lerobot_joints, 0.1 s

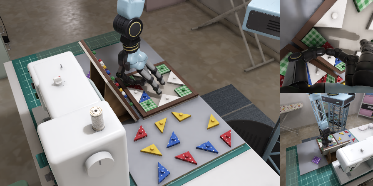R joints -16 65 16 109 -51 17 -123, 532 275 46, -8 -2 -100, -95 -29 8, 0, tips 0 -14 157, 30 108 169, 0 6 158, -30 108 169. Torso joints 672. Camera 7 1019 863, 41 -60 -69, -84 -55 -2
{"j1.pos": -16.0, "j2.pos": 64.9, "j3.pos": 15.7, "j4.pos": 109.3, "j5.pos": -50.8, "j6.pos": 17.5, "j7.pos": -123.4, "grip.pos": 0, "thumb_x.pos": 0.0, "thumb_y.pos": -14.5, "thumb_z.pos": 157.3, "index_x.pos": 30.3, "index_y.pos": 108.4, "index_z.pos": 168.8, "middle_x.pos": 0.0, "middle_y.pos": 6.3, "middle_z.pos": 157.7, "ring_x.pos": -30.3, "ring_y.pos": 108.2, "ring_z.pos": 168.8, "t1.pos": 672.2}

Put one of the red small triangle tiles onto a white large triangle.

{"j1.pos": -15.9, "j2.pos": 64.8, "j3.pos": 15.8, "j4.pos": 109.4, "j5.pos": -50.7, "j6.pos": 17.6, "j7.pos": -123.4, "grip.pos": 5, "thumb_x.pos": 0.0, "thumb_y.pos": -19.4, "thumb_z.pos": 157.3, "index_x.pos": 30.3, "index_y.pos": 119.4, "index_z.pos": 161.8, "middle_x.pos": 0.0, "middle_y.pos": 16.3, "middle_z.pos": 159.7, "ring_x.pos": -30.3, "ring_y.pos": 118.2, "ring_z.pos": 162.8, "t1.pos": 672.0}
